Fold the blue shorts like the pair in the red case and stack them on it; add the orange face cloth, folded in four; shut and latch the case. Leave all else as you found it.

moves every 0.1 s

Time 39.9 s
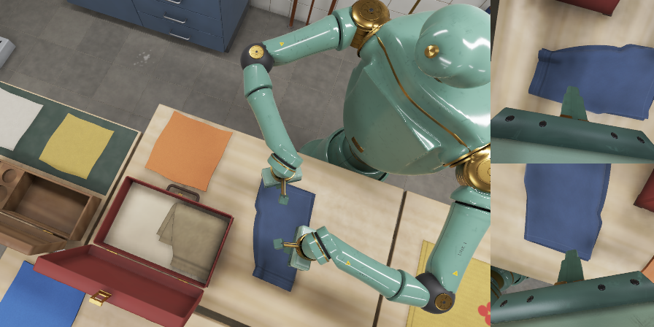C573 R527742306503600492403501478000e508680380 L532743257475597498532510594000e613699230

R506498493499494500500 L514498508501515496500
R507498492499494500500 L514499508501515496500
R507498492499494500500 L515498507500515496500
R507498492499494500500 L515498508500516496500
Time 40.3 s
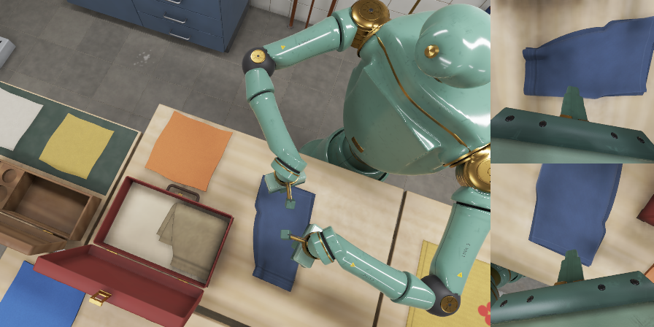C573 R530742302504599491405501468000e509681377 L539742260481598504554507584000e616698229

R508498492499494500500 L515498509501515497500
R508499493499494500500 L516499508501515497500
R508499493499494500500 L516499507500515496500
R508499493499494500500 L516499508500515496500
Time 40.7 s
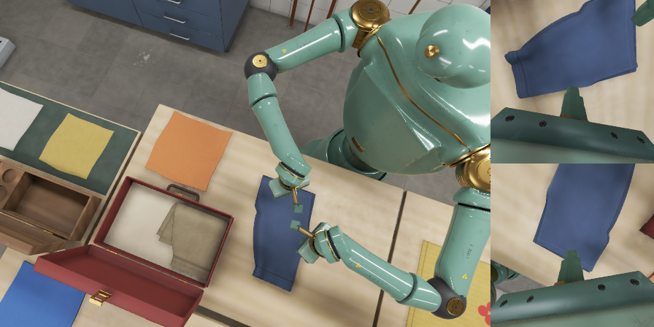C573 R533741299505599490408500460000e510682374 L545742263487599508572503569000e618697228

R508499493499494500500 L516498509500515496500
R509499493499494500500 L517499509500515496500
R509500493499495500500 L517500508500514497500
R505500495499497500500 L511500505501509498500
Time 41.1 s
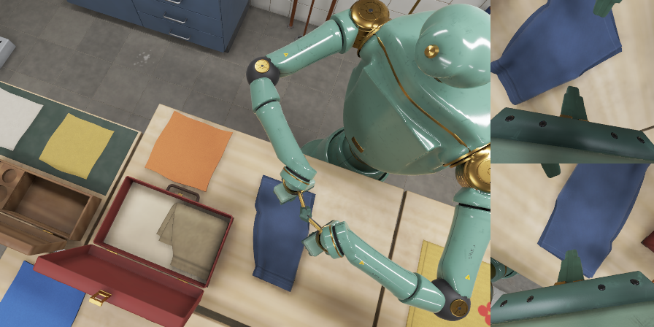C573 R537741295506599489412500452000e512683371 L553742267494599510586500551000e620696227

L504500502
L500500501
hold
hold
